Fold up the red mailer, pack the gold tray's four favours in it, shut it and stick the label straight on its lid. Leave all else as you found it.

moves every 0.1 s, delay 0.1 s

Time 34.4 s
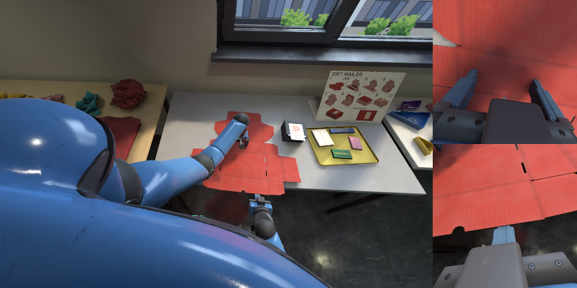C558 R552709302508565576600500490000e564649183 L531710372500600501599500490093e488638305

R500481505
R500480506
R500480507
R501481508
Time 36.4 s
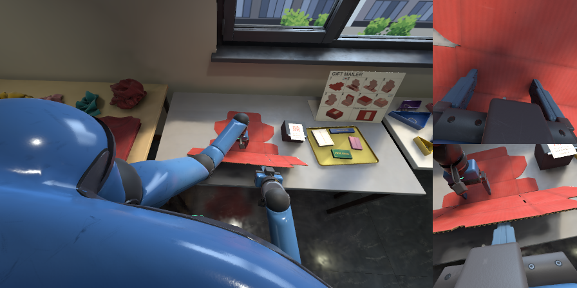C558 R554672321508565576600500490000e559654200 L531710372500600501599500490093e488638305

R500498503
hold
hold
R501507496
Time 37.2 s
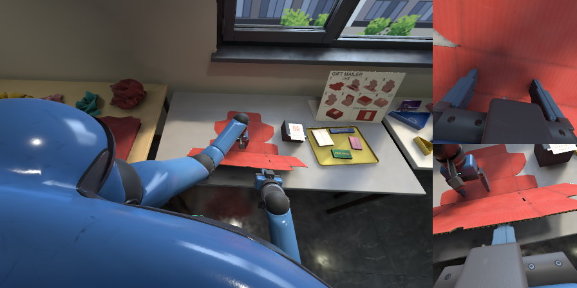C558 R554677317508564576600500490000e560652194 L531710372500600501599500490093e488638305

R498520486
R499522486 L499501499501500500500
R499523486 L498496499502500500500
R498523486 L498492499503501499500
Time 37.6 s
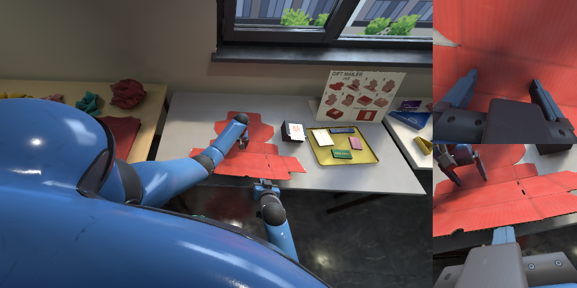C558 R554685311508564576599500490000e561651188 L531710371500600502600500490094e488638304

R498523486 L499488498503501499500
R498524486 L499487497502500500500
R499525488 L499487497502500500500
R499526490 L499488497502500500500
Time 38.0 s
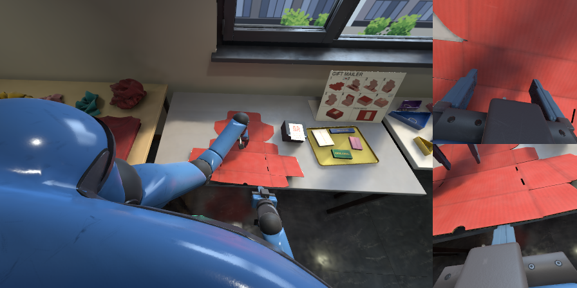C558 R553696305508564576600500490000e563649183 L531705370501600506599500490094e486641301

R499526493 L498489497502500500500
R499525496 L498489495502500500500
R499524498 L498488493502500500500
R499523498 L497488491502500500500
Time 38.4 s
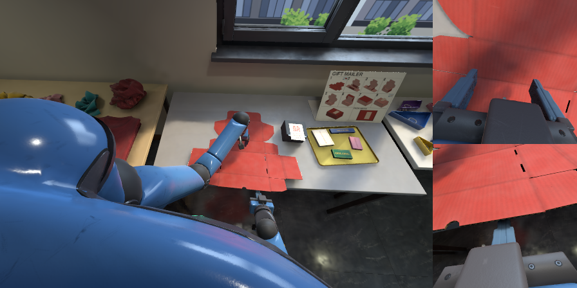C558 R553707302508564576600500490000e564648182 L530699368501600509599500489094e484643297

R499522498 L497488489502500500500
R500521498 L496489487
R500519499 L496490487501500500500
R500511500 L496492486
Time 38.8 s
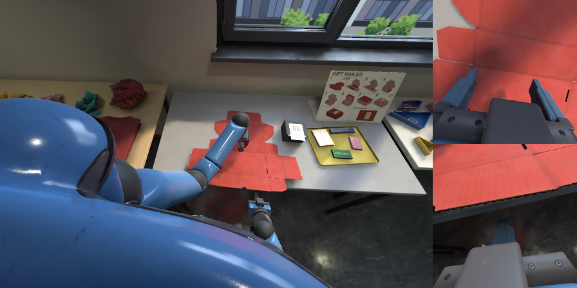C558 R552717302508564576600500490000e563649184 L528694363501599512599500489094e482646292

L496494485501500500500
L496497485
R500500499 L496499485
L496502485
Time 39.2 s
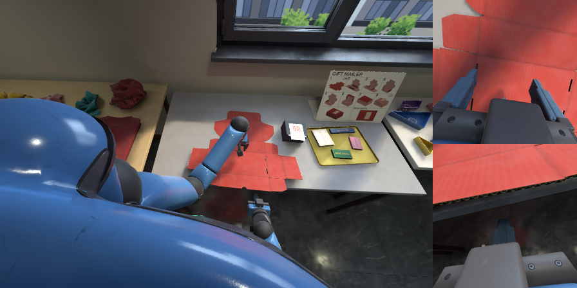C558 R552719302508564576600500490000e563650185 L526692356501599514599500489094e478649286

L495505483
L495506485499500500500
L496507488498500500500
L498508492498500500500
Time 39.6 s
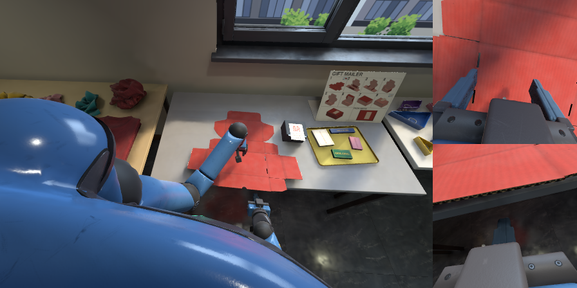C558 R552719302508564576600500490000e563650185 L525694350501599513599500489094e475651281

L500509495498500500500
L501512497497500500500
L501514498496500500500
L500514498496500500500
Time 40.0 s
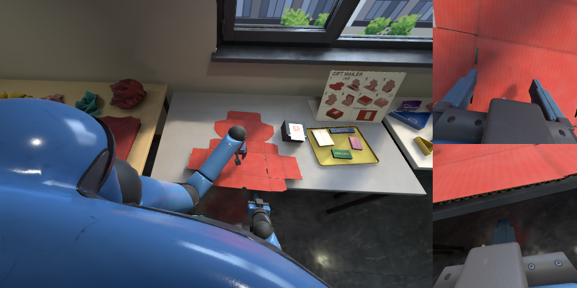C558 R552719302508564576600500490000e563650185 L525699348501600509599500489094e475651280

L500515498497500501500
L500515498497500501500
L500514499498500500500
L500513500498500500500
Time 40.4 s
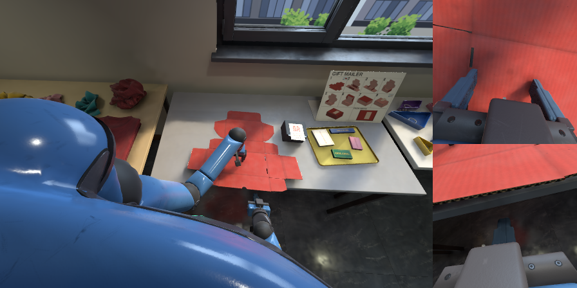C558 R552719302508564576600500490000e563650185 L525705347500600503599500489094e476651282

L500512500
L500510500
L499508500
L500506500
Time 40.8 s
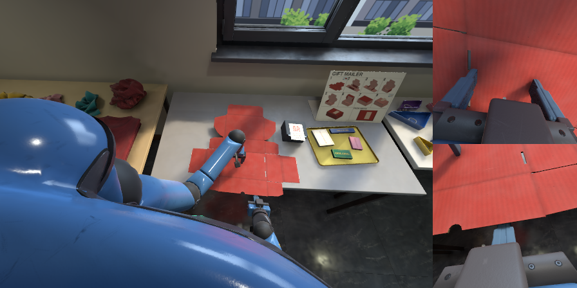C558 R552719302508564576600500490000e563650185 L525710347500600502599500489094e476651283

L499506500499500500500
hold
hold
R500495501
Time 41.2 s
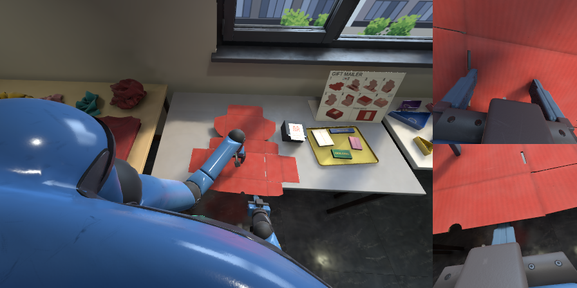C558 R552719302508564576600500490000e563650185 L525710347500600501599500489094e476650284

R500490501
R501489501
R501488502
R500487503
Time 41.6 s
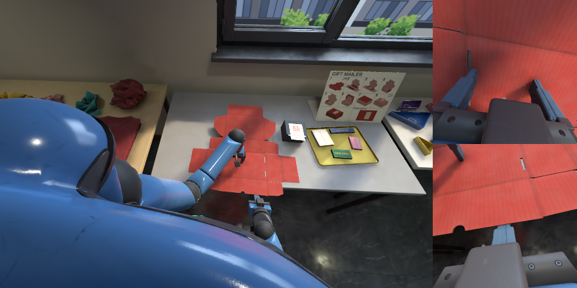C558 R553715302508564576600500490000e564649184 L525710348500600501599500489094e476650284

R500486504
R500485506
R500485507
R500485508
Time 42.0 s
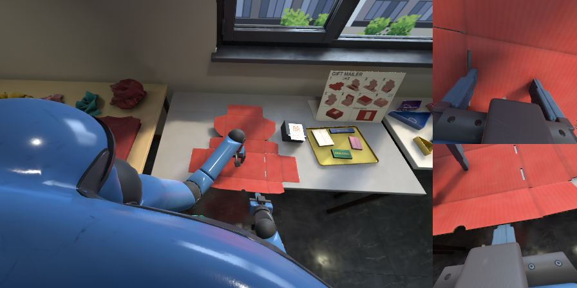C558 R553709303508564576599500490000e563649183 L525710348500600501599500490094e476650284

R501486510
R501486511
R500487512 L499506500
R500488514
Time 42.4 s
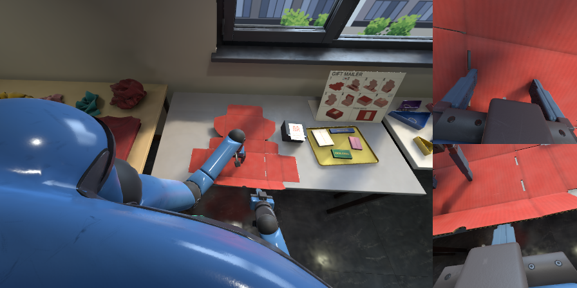C558 R553703307508565576600500490000e562650185 L525710348500600501600500490094e476650284

R501489515
R502491516
R501492517
R501494516
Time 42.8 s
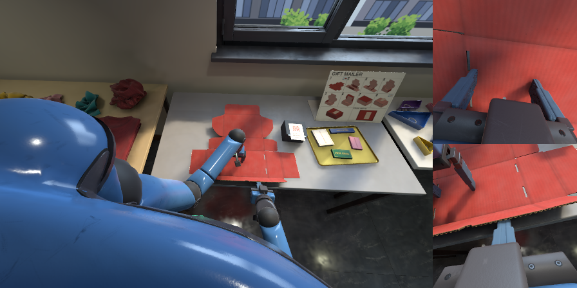C558 R554699313508565576600500490000e560651190 L525710348500600501600500490093e476650284

R501496517
R502498517
R502499516
R501501515
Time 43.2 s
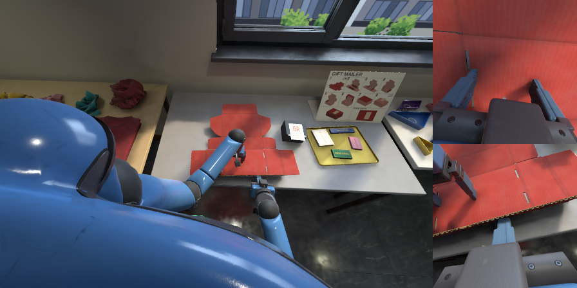C558 R554698319508564576600500490000e559653196 L525710348500600502599500490093e476650284

R501503514
R502505512
R502506511
R502505507
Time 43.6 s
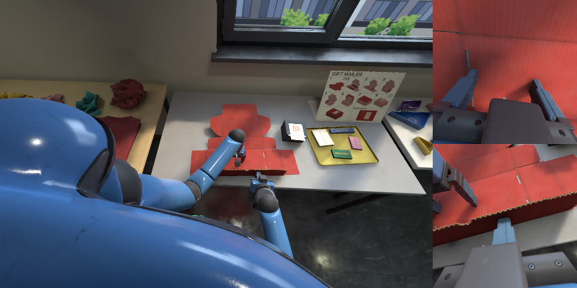C558 R555699324507564577600500490000e559653199 L525710348500600502599500490093e476650284

hold
hold
hold
R500501498
R500500495
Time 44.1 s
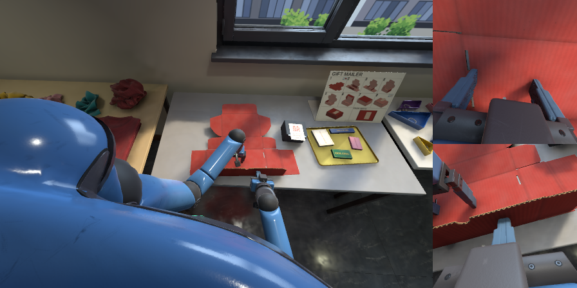C558 R555699324507564577600500490000e558654200 L525710348500600502599500490093e476650284

R499499493
R499498492
R499498491
R498498491
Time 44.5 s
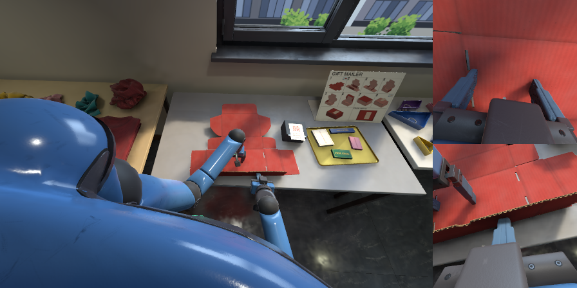C558 R555699321508564576600500490000e559653197 L525710348500600502599500490093e476650284

R498501491
R499501491
R499501492
R499502493
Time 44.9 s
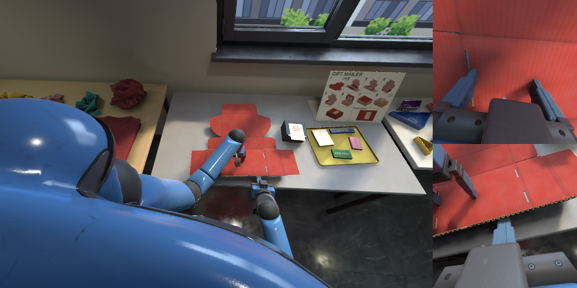C558 R554698316508564576600500490000e560652192 L525710348500600502599500490093e476650284

R500501496
hold
hold
hold
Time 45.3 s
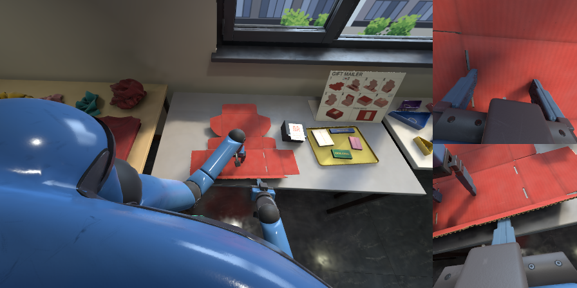C558 R554699314508564576600500490000e560651191 L525710348500600502599500490093e476650284

R498503499502497500500 L499507498
R496507498504493500500
R495507498505492500500 L499508498
R494505499506494500500 L498509498
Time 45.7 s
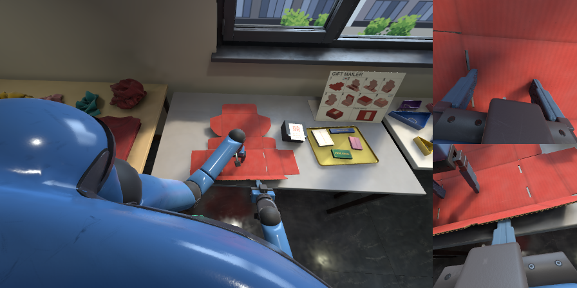C558 R553701313501560580600500498000e560651189 L525710348500600502599500490093e477650284

R492503499506497500500 L498510498
R490502499506499500500 L498511498
R488501501506500500500 L498512498
R487501502505500500500
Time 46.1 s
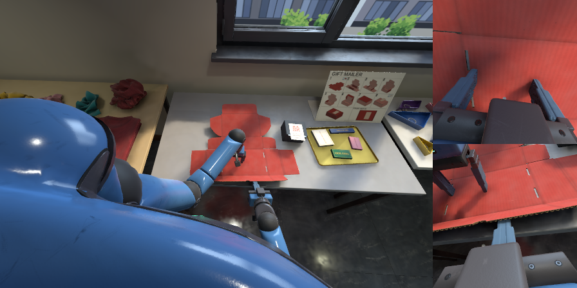C558 R548702313499552585600500501000e562650187 L525710349500600502599500490093e477650285

R487500502505500500500 L499513498
R488501502504500501500
R492501502
hold
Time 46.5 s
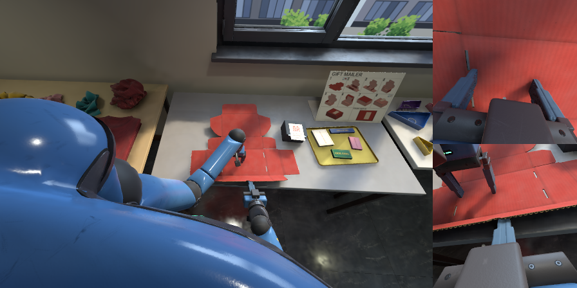C558 R544702313499547588600501501000e565650188 L525710349500600501599500490093e477650285

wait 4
R501501502
hold
hold
R503498505
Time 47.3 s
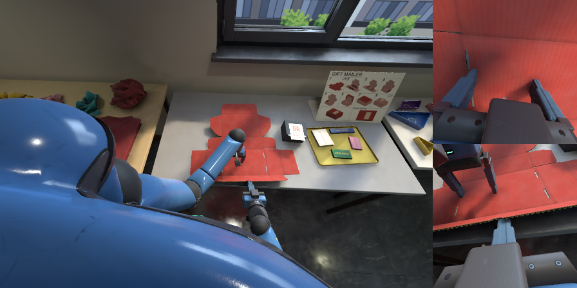C558 R544702313499547588600501501000e565650188 L525710349500600501599500490093e477650285

R505495509
R504493511
R503494512
R502495515
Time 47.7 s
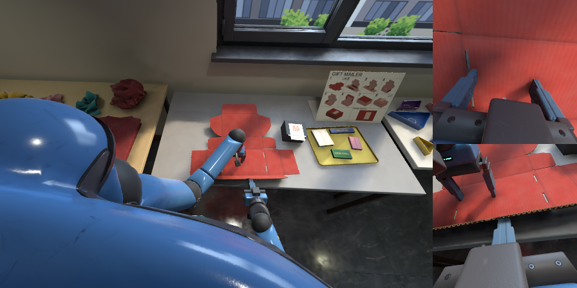C558 R545700316499547588600501501000e563651190 L525710349500600501599500490093e477650285

R501496517
R500497517
R500500517
R500501518
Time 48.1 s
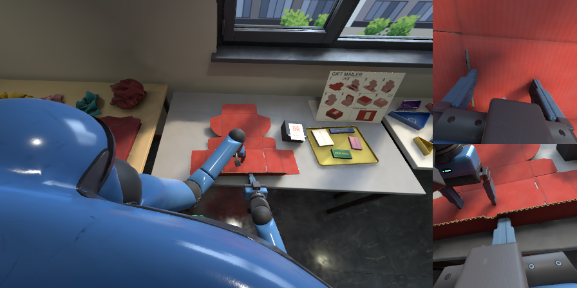C558 R545698322499547588600501501000e562652194 L525710349500600501599500490093e477650285

R500502518
R500499518
R501496518
R501494518
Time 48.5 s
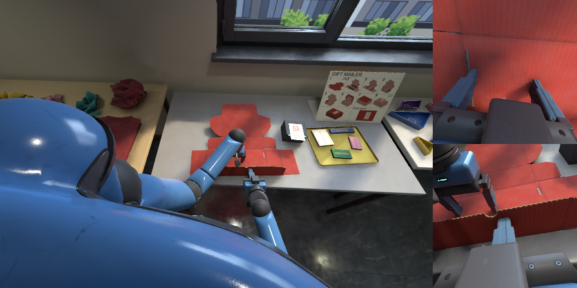C558 R545698328499548588600501501000e560654200 L525710349500600501599500490093e477650285

R500493517
R501497515
R501500515
R501502515
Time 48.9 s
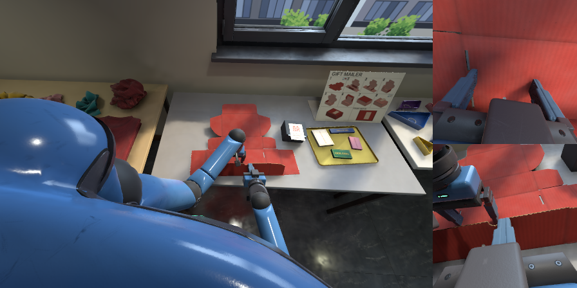C558 R545695334499548588600501501000e559654206 L525710349500600501599500490093e477650285

R500504514
R500504509
R500503505
hold
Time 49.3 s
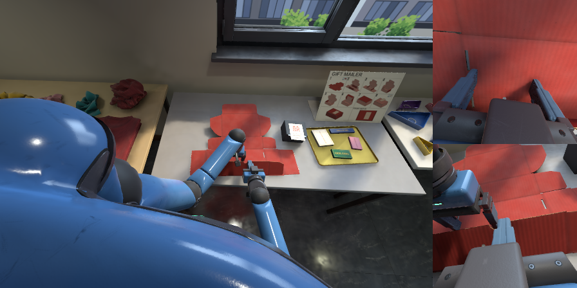C558 R545696339499548588600501501000e558655210 L525710349500600501599500490093e477650285

hold
hold
hold
hold
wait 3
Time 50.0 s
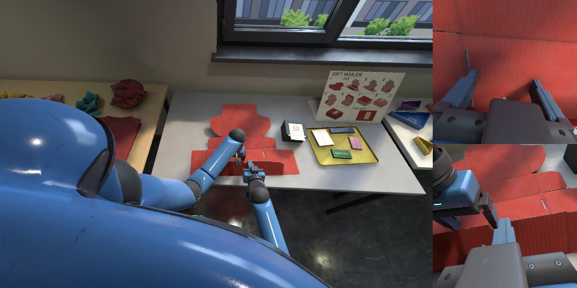C558 R545696339499548588600501501000e558655210 L525710349500600501599500490093e477650285

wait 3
R500502498
R501502494
R501504490
R502505487
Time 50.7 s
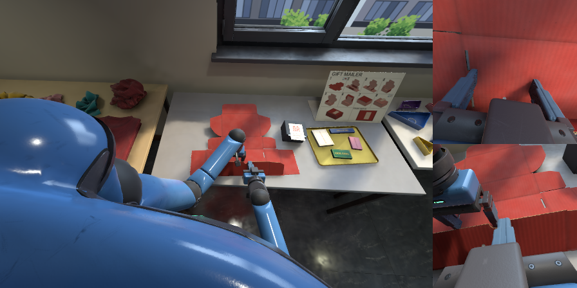C558 R545696336499547588600501501000e559655207 L525710349500600501599500490093e477650285

R502506486
R501506486
R500504486
R500503486
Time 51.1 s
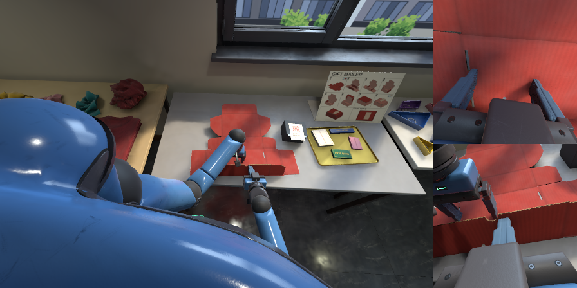C558 R545697329499547588600501501000e560654201 L525710349500600501599500490093e477650285

R500503486500500500500
R500503486
R500503487
R500503488
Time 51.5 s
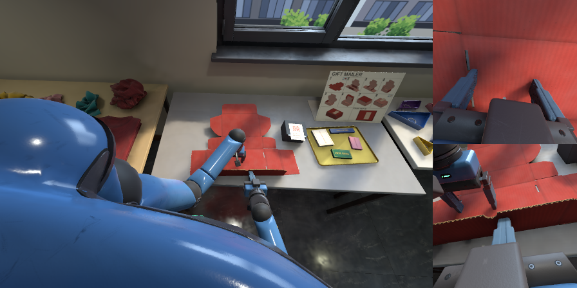C558 R545697323499547588600500501000e561653196 L525710349500600501599500490093e477650285

R500504489
R501505490
R501505491
R500506492
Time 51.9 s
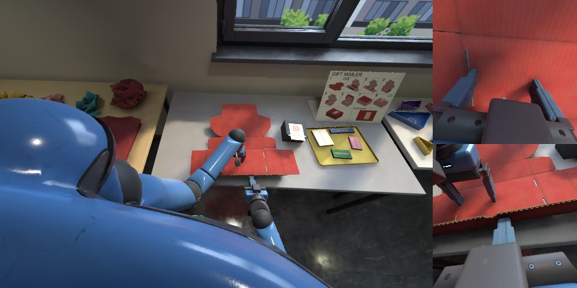C558 R545699318499547588600500501000e563651191 L525710349500600501599500490093e477650285

R500504496
hold
hold
L498508498
L498504498
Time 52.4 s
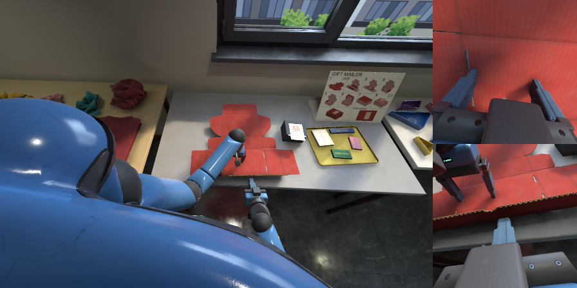C558 R545700315499547588600501501000e563651189 L525710349500600501599500490093e477650285

L498500498
L498497499
L499496502501499500500
R500500499 L500496504501498500500
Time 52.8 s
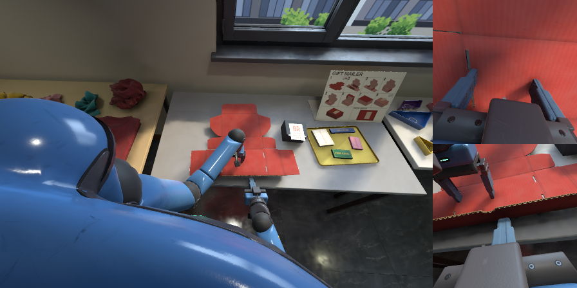C558 R545700315499547588600501501000e563651188 L524709347500600501599500490094e476650283

L501499508500495500500
L501501512500493500500
L501501511500494500500
R500500501 L500500508500496500500
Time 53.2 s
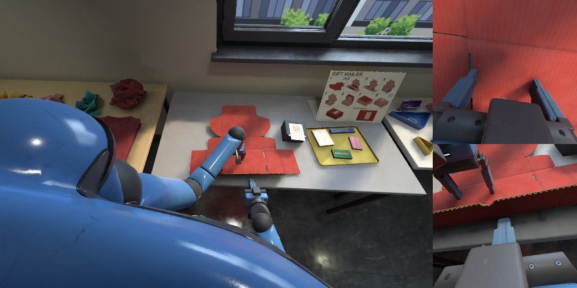C558 R545700315499547588600501501000e563651188 L525709351500600501600500498094e478649286

R501497504 L500503504500498500500
R502495508 L500507501
R503495512 L500510500
R502496514 L500511501
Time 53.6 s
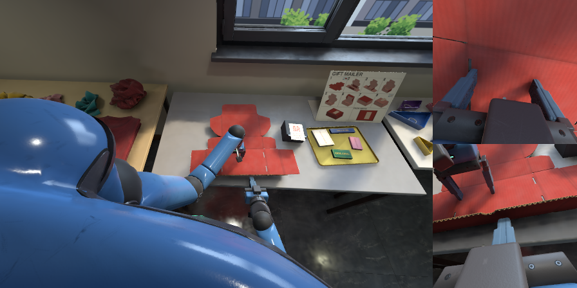C558 R546699318499547588600501501000e562651191 L525710353500600501600500500094e478649288

R501498515 L499512501
R500500517
R500501518
R501500518
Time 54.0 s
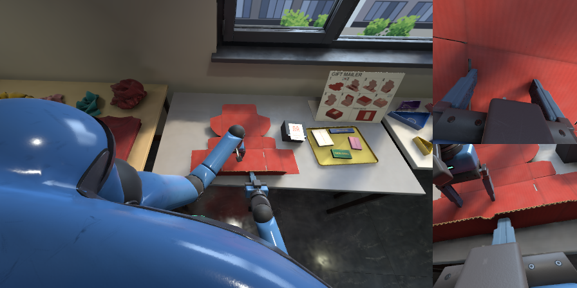C558 R546697324499547588600500501000e561653196 L525710354500600501600500501094e479649289

R501498518499500500500
R501497519498500500500
R501497519497500500500
R500497519497500500500
